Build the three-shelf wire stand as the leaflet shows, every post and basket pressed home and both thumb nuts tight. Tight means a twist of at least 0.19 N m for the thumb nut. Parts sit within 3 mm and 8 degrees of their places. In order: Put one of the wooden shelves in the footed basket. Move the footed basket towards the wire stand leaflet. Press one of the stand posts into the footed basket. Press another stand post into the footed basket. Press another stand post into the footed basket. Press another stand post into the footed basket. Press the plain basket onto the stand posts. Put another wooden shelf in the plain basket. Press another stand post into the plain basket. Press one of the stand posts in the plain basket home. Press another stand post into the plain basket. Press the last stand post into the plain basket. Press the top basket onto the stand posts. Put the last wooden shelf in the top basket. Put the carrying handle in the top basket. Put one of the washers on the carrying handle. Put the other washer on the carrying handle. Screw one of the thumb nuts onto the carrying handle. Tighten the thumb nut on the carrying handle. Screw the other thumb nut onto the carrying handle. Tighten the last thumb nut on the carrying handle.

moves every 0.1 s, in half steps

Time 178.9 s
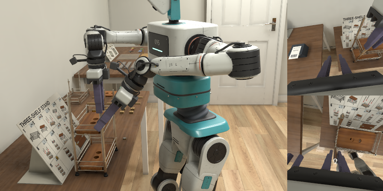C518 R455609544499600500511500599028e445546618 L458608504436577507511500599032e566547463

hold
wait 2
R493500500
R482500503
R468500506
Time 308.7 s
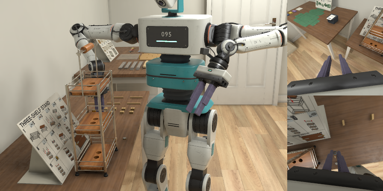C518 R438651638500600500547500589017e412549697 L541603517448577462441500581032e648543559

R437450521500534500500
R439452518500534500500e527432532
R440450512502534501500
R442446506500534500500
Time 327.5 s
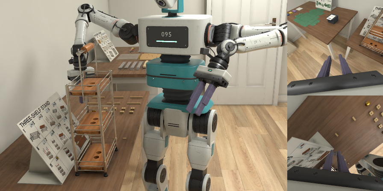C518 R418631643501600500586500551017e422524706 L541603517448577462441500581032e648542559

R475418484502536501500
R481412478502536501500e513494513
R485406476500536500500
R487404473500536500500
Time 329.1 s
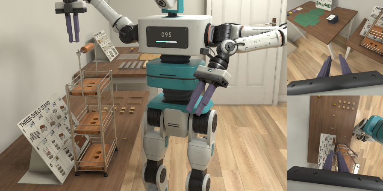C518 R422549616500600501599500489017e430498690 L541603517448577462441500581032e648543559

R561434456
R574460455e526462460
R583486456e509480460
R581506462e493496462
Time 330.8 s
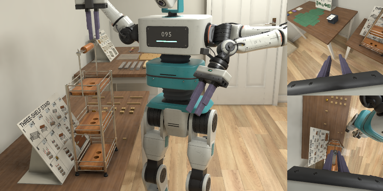C518 R446547603501600501599500489017e433491676 L541603517448577463441500581032e648542559

hold
hold
R500500500
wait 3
R500502500
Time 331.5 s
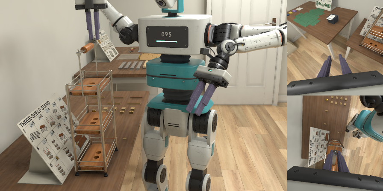C518 R446547603500600500599500489017e431492676 L541603517448577462441500581032e648542559

R500504500
R500506500
R498506499
R498506499
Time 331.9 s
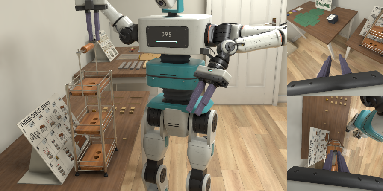C518 R446548603500600501599500489017e431492676 L541603517448577462441500581032e648542559

R500506500
R500506500
R500506500
R500506500
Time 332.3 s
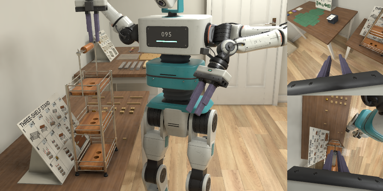C518 R446549603500600501599500489017e431493676 L541603517448577462441500581032e648542559

R501504498
R501502498
hold
hold
R501500498500500500513
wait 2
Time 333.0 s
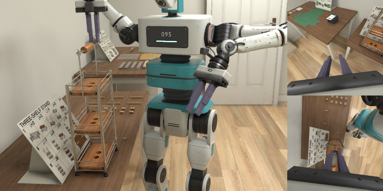C518 R446550603500600501599500489017e431493675 L541603517448577462441500581032e648542559

hold
hold
hold
hold
hold
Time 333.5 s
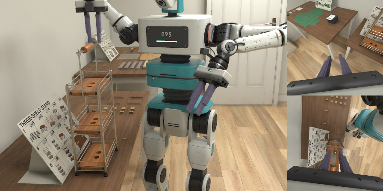C518 R446550602500600501599500489030e431493675 L541603517448577462441500581032e648542559

R499486502
R495470504500500500514
R481458511
R464454522
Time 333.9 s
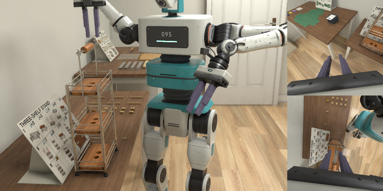C518 R443543604500600501599500489030e431492676 L541603517448577463441500581032e648542559

R441472536
R422496548
R416516553
R421528554e486536552
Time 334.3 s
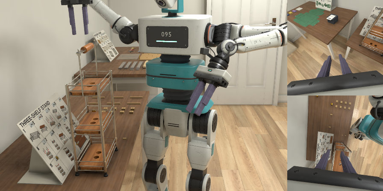C518 R427543615501600500599499489044e426499684 L541603517448577463441500581032e648542559

R432542554e505524560
R446554555e512520562
R458568559e507532564
R468578558e505538563
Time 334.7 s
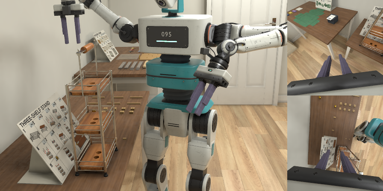C518 R416556627501600500599499489044e427506697 L541603517448577463441500581032e648542559

R476584553e500552559
R479586551
R482584550e503558552
R482580550
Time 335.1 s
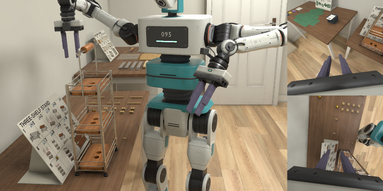C518 R412574638501600500599499489044e427519709 L540603517448577463441500581032e648542559

R482580550502500501500
R482582550
R481584552
R480584554
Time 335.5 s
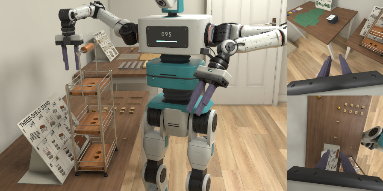C518 R408593649501600500599499489044e434521718 L541603517448577463441500581032e648542559

R483584556
R485582557
R487580558
R487578561
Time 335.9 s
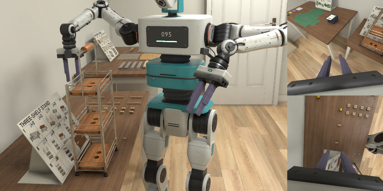C518 R405611661501600500599499489044e440521723 L541603517448577463441500581032e648542559

R492574564
R496570569
R499566573
R504564576
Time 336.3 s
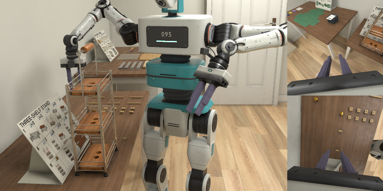C518 R404626676501600500599499489044e445520726 L541603517448577463441500581032e648542559

R506560580
R505558581e523508517
R508558581
R513558580
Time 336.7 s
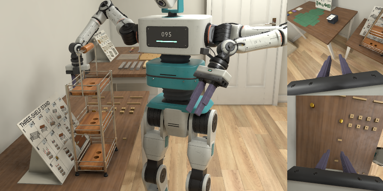C518 R406639694501600500599499489044e449521729 L541603517448577463441500581032e648542559

R514556578
R513554580e516518515
R514552582
R514552582500500500500
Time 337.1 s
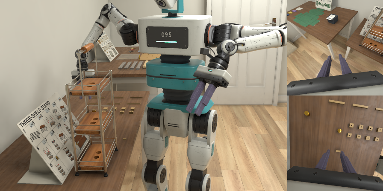C518 R409651712501600500599499489044e452525732 L541603517448577463441500581032e648543559

R516554583e497520508
R517558582
R516556579
R516548572
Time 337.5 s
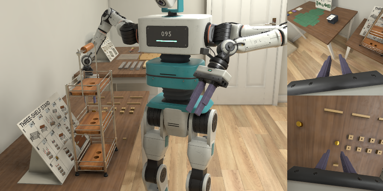C518 R413664729501600499599499489044e453532735 L541603517448577463441500581032e648542559

R515534555
R509520534
R504510517
hold
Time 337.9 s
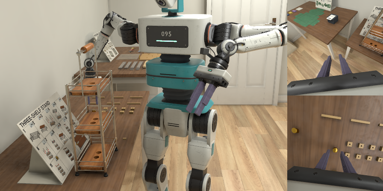C518 R415668735501600500599499489044e456538737 L541603517448577463441500581032e648542559

hold
hold
R499506497500500500496
R499516497
R500530496
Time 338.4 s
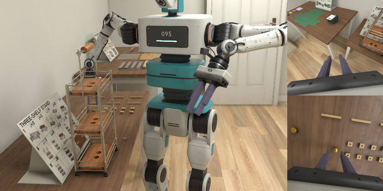C518 R414669735500600500599499489044e455539736 L541603517448577463441500581032e648542559

R500538496500500500504
R499542497
R501540498
R500530500
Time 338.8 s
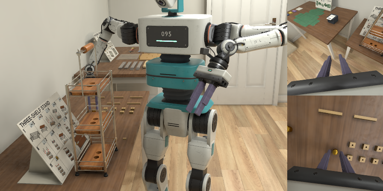C518 R415678734501600500599499489038e452545736 L541603517448577463441500581032e648542559

R500518500e500518500
R502508501
R500502500
hold
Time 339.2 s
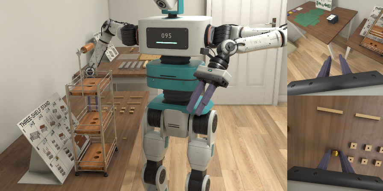C518 R415680734500600500599500489038e452548736 L541603517448577462441500581032e648543559

R500502500500500500462
hold
R500500500
hold
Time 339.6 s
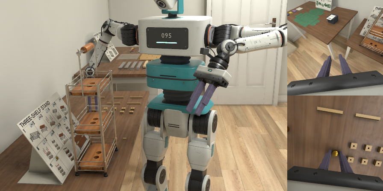C518 R415681734500600500599500489024e452548736 L541603517448577462441500581032e648543559

hold
hold
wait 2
R500484500
R499466497
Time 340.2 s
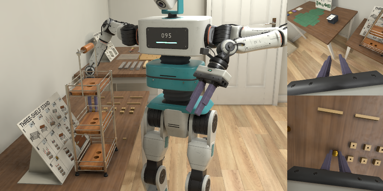C518 R414678735500600500599500489024e452547736 L541603517448577462441500581032e648543559

R500442488
R498424473
R495424452
R493434434e495442482
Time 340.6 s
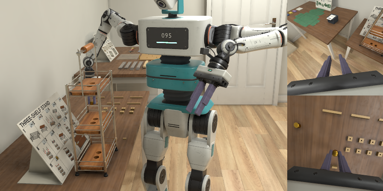C518 R414663727500600500599500489024e453533734 L541603517448577462441500581032e648543559

R492442419
R493444415
R494444413e491458480
R495444414
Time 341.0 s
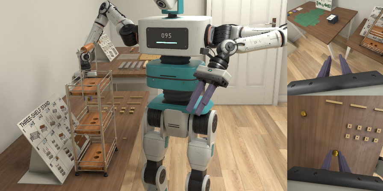C518 R412651708500600500599500489024e450522729 L541603517448577462441500581032e648543559

R497448415
R498450413e494478484
R495448411
R492446412
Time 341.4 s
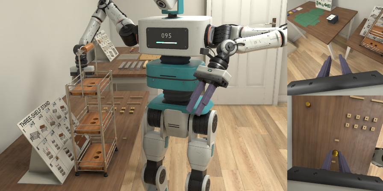C518 R411639690500600500599500489024e448517725 L541603517448577462441500581032e648543559

R492448412e483498489
R491450414
R491450414
R494448416
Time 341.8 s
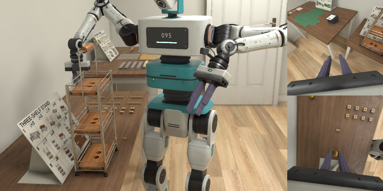C518 R409628671500600500599500489024e444516722 L541603517448577462441500581032e648543559

R494448416
R493446415
R489446413e453528477
R488446411
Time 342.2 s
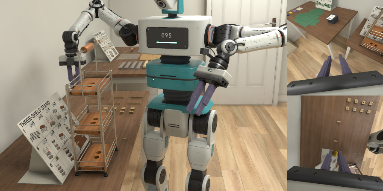C518 R407616652500600500599500489024e435519718 L541603517448577462441500581032e648543559

R489448410
R489448410
R486450410
R484452414
